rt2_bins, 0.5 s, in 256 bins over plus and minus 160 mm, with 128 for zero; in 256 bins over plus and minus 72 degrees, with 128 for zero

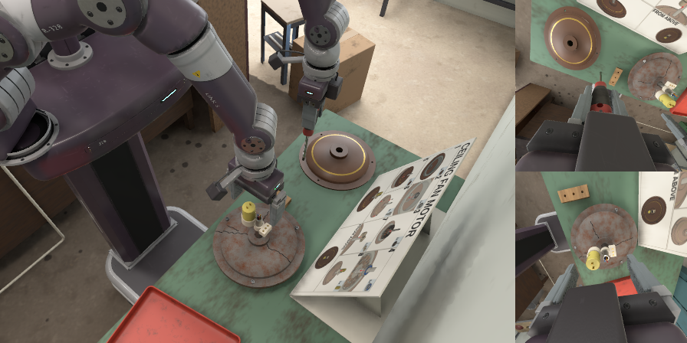R 408 39 191, 0 0 -100, 100 1 0, 91. L 387 262 251, 0 0 -100, 21 -98 0, 33. Base. Camera 676 -288 865, -38 47 -80, 78 63 0

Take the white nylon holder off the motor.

0 128 127 89 128 128 128 32 128 128 128 128 128 128 192 128 128 128
